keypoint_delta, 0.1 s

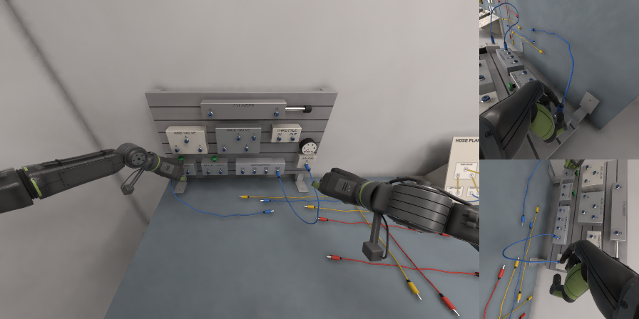R 280 371 326, 42 71 57, -81 0 59, 13, tips 17 27 106, 17 67 108, 7 43 74, -10 41 66, -21 39 59. L -275 463 500, -24 70 67, -93 -37 5, 4, tips 18 -33 107, 18 -58 109, 6 -45 63, -10 -43 56, -22 -42 51. Base. Head 0 37. Camera 1445, 0 61 80, 100 0 0

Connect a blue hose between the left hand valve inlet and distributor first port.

R500500500504500497496500502t499500501i500501500m500500499r500500499l500500500 L500500499491496500508503499t499508501i499491499m500501503r500501502l500501501 B500500500
